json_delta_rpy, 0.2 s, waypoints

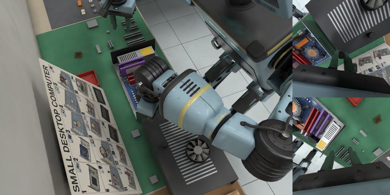R 401 -278 956, -1 0 -100, 70 -71 -1, 43. L 481 83 925, 0 1 -100, 80 60 0, 17. Base. Camera 668 400 1641, -24 -45 -86, -87 50 -2

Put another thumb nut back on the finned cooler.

{"right": {"position": {"x": 0.0, "y": -0.1, "z": -0.3}}, "left": {"position": {"x": -6.1, "y": -39.0, "z": -1.0}, "rotation": {"roll": -0.5, "pitch": 0.0, "yaw": 24.0}, "grip": 0.12}}
